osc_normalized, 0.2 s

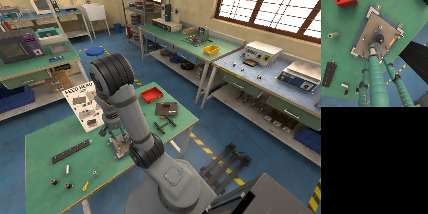R 464 72 95, 0 0 -100, -30 -95 0, 59. Base. Camera 5 121 762, 56 -40 -72, -58 -81 0

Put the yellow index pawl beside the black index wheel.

[-0.065, 0.157, 0.056, 0.002, -0.006, 0.468, 0.15, 0.000, 0.000, 0.000]
